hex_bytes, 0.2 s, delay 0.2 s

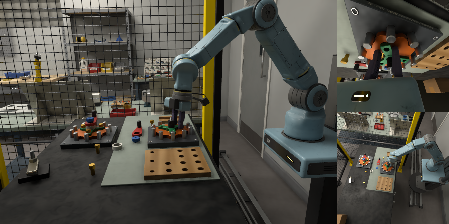R 33 274 807, -11 99 -8, 57 -1 -82, 26. Base. Camera 318, -1 27 96, 100 3 0

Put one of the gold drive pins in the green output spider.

7F3809788800800800A41800800800
